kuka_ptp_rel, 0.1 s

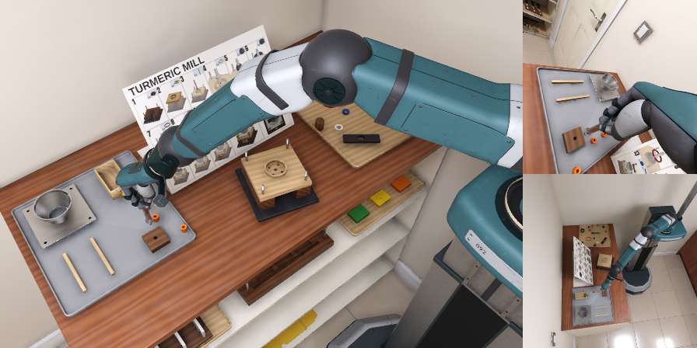R joints 57 70 69 4 0, 459 -586 174, 0 0 -100, 54 -84 0, 0, tips 16 39 124, 22 48 124, 3 57 125. Torso joints 980. Base. Camera 625 48 1029, -38 -49 -78, -78 63 -1

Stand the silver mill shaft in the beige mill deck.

PTP_REL {A1 0.30, A2 -0.69, A3 1.15, A4 -0.45, A5 -0.05}
